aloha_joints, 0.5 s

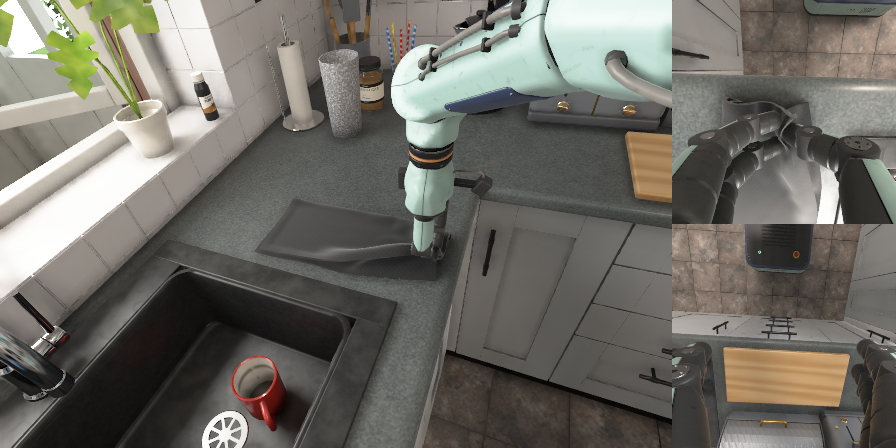R joints -45 41 -5 43 -67 140 -106, 528 65 1259, 0 0 -100, 0 100 0, 152, tips 0 -92 177, 15 90 178, -15 90 178. L joints 53 11 7 95 -36 70 -55, 377 658 969, 1 0 -100, -100 -9 -1, 0, tips 0 9 174, 15 -11 177, -15 -11 176. Torso joints 449. Camera -76 560 1449, 64 38 -67, 40 -91 -13
[0.926, 0.189, 0.117, 1.659, -0.634, 1.230, -0.952, 0.00, 0.000, 0.009, 0.174, 0.015, -0.011, 0.177, -0.015, -0.011, 0.176, -0.783, 0.716, -0.080, 0.751, -1.163, 2.445, -1.844, 1.00, 0.000, -0.092, 0.177, 0.015, 0.090, 0.178, -0.015, 0.090, 0.178, 0.449]

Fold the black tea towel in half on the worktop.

[0.923, 0.184, 0.116, 1.646, -0.639, 1.255, -0.962, 0.00, 0.000, 0.001, 0.170, 0.015, -0.003, 0.174, -0.015, -0.004, 0.173, -0.783, 0.716, -0.080, 0.752, -1.163, 2.444, -1.843, 1.00, 0.000, -0.092, 0.177, 0.015, 0.090, 0.178, -0.015, 0.090, 0.178, 0.449]
